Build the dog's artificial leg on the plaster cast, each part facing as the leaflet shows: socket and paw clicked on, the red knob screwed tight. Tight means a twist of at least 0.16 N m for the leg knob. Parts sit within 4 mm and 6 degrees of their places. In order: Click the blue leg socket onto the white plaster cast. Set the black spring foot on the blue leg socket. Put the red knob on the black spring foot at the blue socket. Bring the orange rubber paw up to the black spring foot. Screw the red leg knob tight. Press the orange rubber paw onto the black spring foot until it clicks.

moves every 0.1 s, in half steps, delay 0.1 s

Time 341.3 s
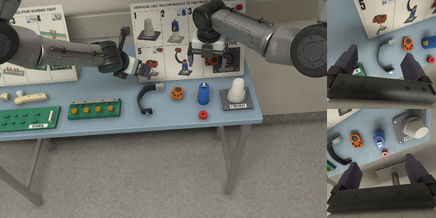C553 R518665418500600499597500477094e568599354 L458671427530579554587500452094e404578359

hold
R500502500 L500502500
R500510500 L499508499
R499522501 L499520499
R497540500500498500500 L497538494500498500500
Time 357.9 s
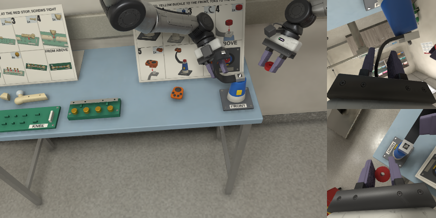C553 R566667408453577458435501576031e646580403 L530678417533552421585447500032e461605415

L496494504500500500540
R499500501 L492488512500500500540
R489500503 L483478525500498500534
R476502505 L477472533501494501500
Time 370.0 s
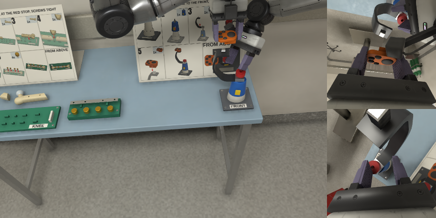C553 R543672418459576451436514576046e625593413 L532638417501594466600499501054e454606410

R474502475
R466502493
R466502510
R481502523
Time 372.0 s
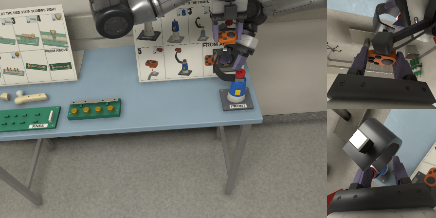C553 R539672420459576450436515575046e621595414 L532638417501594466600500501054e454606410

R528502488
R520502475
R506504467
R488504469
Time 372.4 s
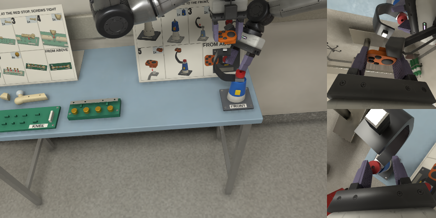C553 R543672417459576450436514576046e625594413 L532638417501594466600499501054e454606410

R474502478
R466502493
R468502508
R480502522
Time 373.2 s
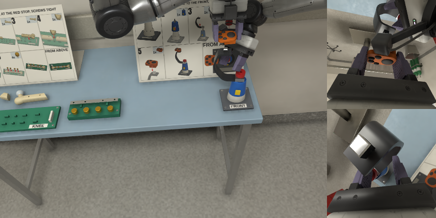C553 R538672418459576450436515575046e621595414 L532638417501594466600500501054e454606410

hold
hold
R507502504
R517502508
R526504505
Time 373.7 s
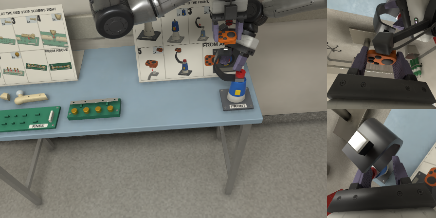C553 R538672419458576450436515575046e621595414 L532638417501594466600500501054e454606410

R529504492
R521504481
R505502472
R493502475
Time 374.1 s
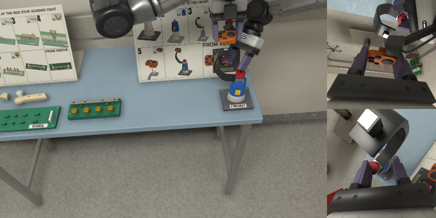C553 R543672418458576450436514576046e625594413 L532638417501594466600499501054e454606410

hold
R496502496
hold
hold
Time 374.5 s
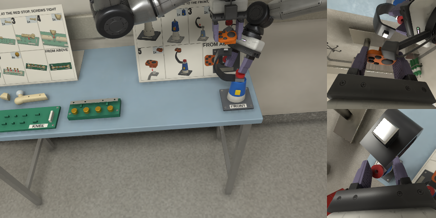C553 R542673415459576450436515575046e625594412 L532638417501594466600499501054e454606410

R501496493506510505508
R504492487512520511500
R511494483515524511500
R510500490515522511500
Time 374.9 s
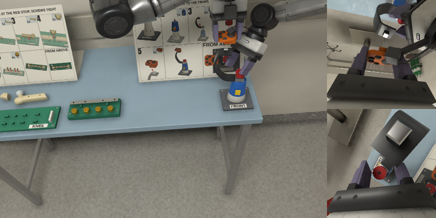C553 R543672413452577458442508581054e628593408 L532638416501594466600499501054e454606410

R504510496510514507500
R501520499504506504472
R499522501501502501500
R499518501
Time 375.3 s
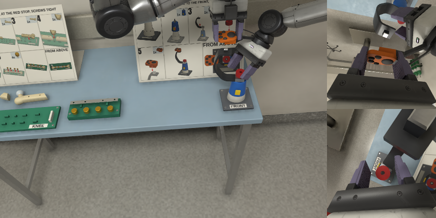C553 R543674412445577467449501586054e631592402 L532638417501594466600500501054e454606410

R500510500
hold
hold
hold
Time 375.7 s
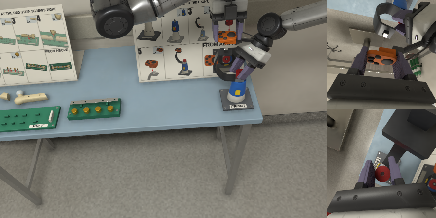C553 R543676412445577467449501586031e630593402 L532638416501594466600499501054e454606410

hold
R500500503500500500493
R500500503500500500504
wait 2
R500500503500506500500
R499500504500512500500
R500500506500520500500
R499500507500526500500
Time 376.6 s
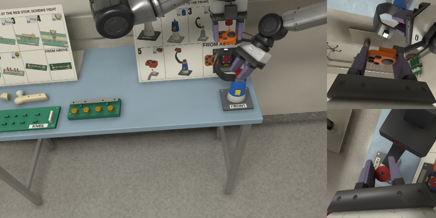C553 R543676412443577470454501589031e630593401 L532638416501594466600499501054e454606410

R499500507500530500500
R499500507500530500500
R499500507500530500500
R500500506500530500500
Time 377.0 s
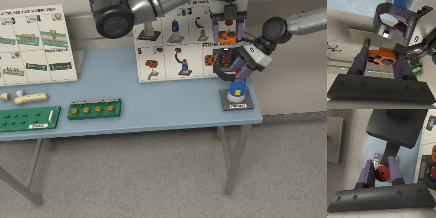C553 R543676413438577482473501596031e631593395 L532638416501594466600499501054e454606410

R500500506500530500500
R500500506500528500500
R500500506500528500500
R500500506500530500500
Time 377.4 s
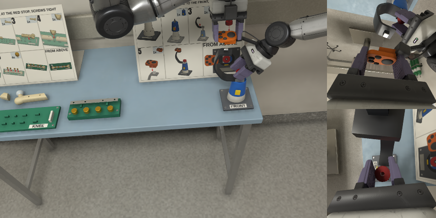C553 R542676415436577495493501600031e631592388 L532638416501594466600500501054e454606410

R500500506500530500500
R500500506500530500500
R500500506500530500500
R500500506500528500500
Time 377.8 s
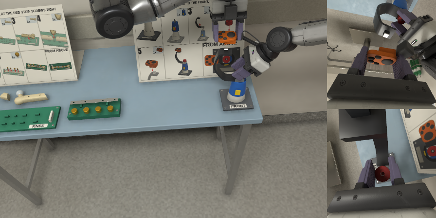C553 R542676416436577509515501599031e629593378 L532638416501594466600500501054e454606410

R500500506500528500500
R500502506500530500500
R500502506500530500500
R502502504500528500500
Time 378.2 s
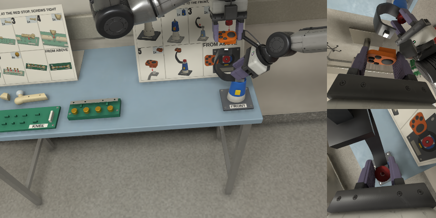C553 R542676417440577522535501594031e624593367 L532638416501594466600499501054e454606410

R502502504500528500500
R502502504500530500500
R502502504500530500500
R502502504500528500500
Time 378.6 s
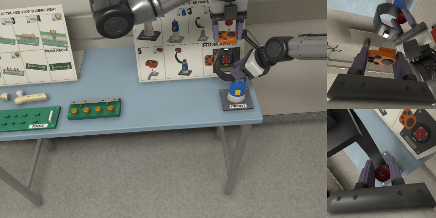C553 R542676418446577534554501584031e615593355 L532638417501594466600500501054e454606410

R502502504500524500500
R501502501500518500500
R501502501500510500500
hold
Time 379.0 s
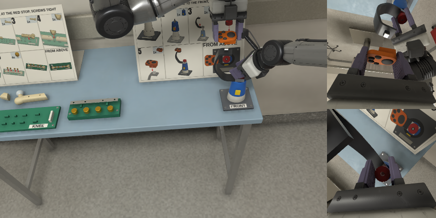C553 R543676419452577542566501575031e606592347 L532638417501594466600500501054e454606410

hold
R500502500500500500490
hold
hold
hold
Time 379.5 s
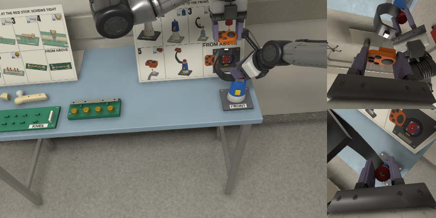C553 R543676419452577542567501574031e605592346 L532638417501594466600500501054e454606410

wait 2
R500502500500504500500
R501502501500510500500
R500502503500520500500
R502502504500526500500
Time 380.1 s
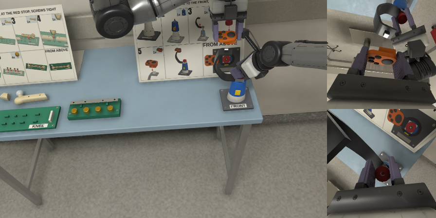C553 R543676419454577545571501571031e603592345 L532638417501594466600500501054e454606410

R503502503500528500500
R503502503500528500500
R503502503500530500500
R503502503500530500500
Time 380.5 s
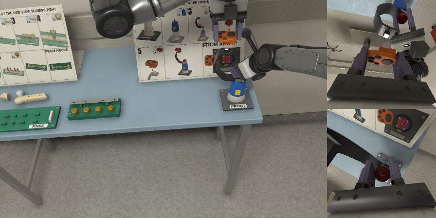C553 R544676420464577553583501555031e590590338 L532638417501594466600500501054e454606410

R501502501500530500500
R501502501500528500500
R503502500499522501500
R501502499499516501500
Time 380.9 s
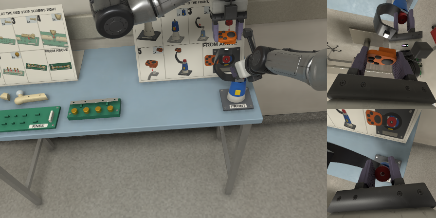C553 R545676421476577559593501537031e575587334 L532638417501594466600500501054e454606410

hold
hold
hold
R499502499499500501515
hold
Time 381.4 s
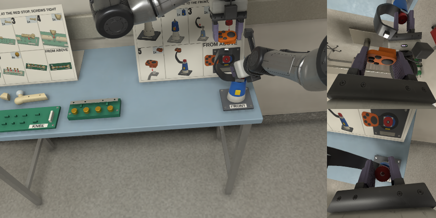C553 R545676421479577560595501532031e569586333 L532638417501594466600500501054e454606410

R499500499
hold
hold
R499500501500500500500
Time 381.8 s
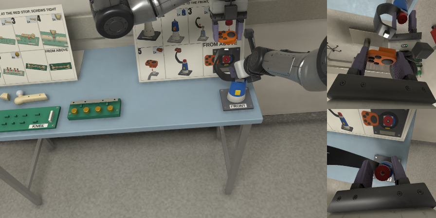C553 R545676420479577560595501532046e569586333 L532638417501594466600499501054e454606410

hold
hold
R497500500500484500508
R493500499500464500500
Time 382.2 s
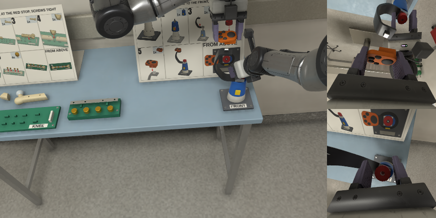C553 R545676421478577560595501532046e569586333 L532638417501594466600500501054e454606410

R494500500500440500500
R491498495501422501500e690532575
R491500492501410501500e702526617
R492500488500406500500e688518653
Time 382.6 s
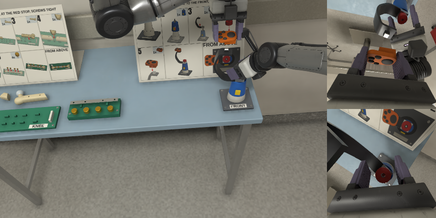C553 R542676419455577545571501570054e595591341 L532638417501594466600499501054e454606410

R495502487499406499500e658508677
R501500484499410499460e620498680
R505500486497428500460e576492647
R507500490499448501460e541492603
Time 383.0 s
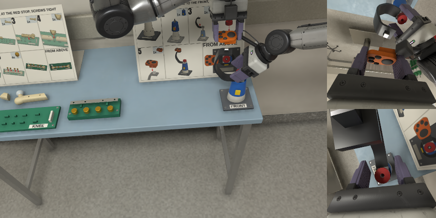C553 R542676416437577510516500599054e626593373 L532638417501594466600499501054e454606410

R501500493499472501460
R500500497499490501460
R499500499499498501466
hold
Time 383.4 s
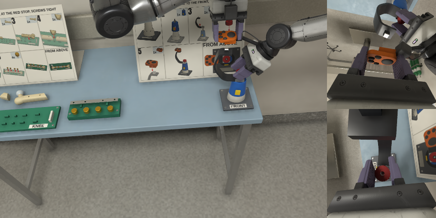C553 R542676415436577499499501600031e631592386 L532638417501594466600500500054e454606410

hold
R500500500500500500500
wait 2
R499500501500506500500
R499500504500512500500
R499500504500520500500
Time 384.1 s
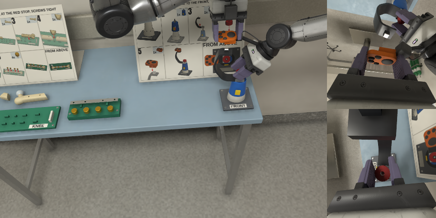C553 R542676415436577500500501600031e631592386 L532638417501594466600499501054e454606410

R499500504500526500500
R497500506500530500500
R499500504500530500500
R500500506500530500500
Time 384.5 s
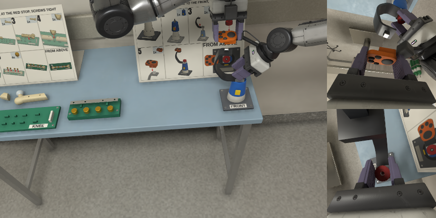C553 R542676416437577510517501599031e629593377 L532638417501594466600499501054e454606410

R500500506499528501500
R500500506500530500500
R500500506500530500500
R500500506500530500500
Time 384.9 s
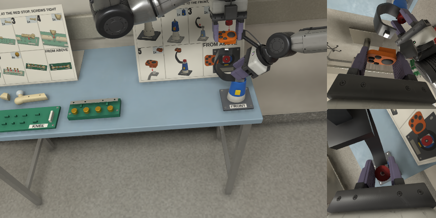C553 R542676417441577523537501593031e623593365 L532638417501594466600499501054e454606410

R500500506500528500500
R500500506500530500500
R500500506499530501500
R500500506499530501500
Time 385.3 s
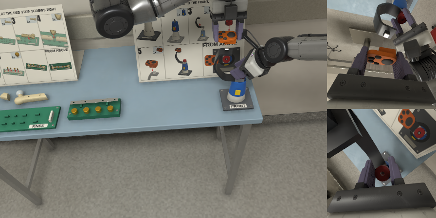C553 R543676418447577535556501583031e613592353 L532638417501594466600499501054e454606410

R502500504500528500500
R502500504500530500500
R502502504499530501500
R502500504499530501500
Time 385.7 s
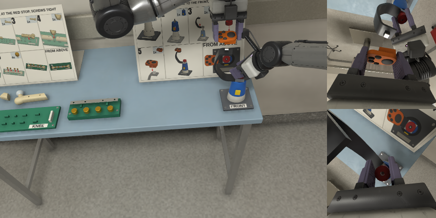C553 R543676419455577545572501570031e601591344 L532638417501594466600500501054e454606410

R502500504500528500500
R502502504500522500500
R500502503499516501500
R500502503499510501500
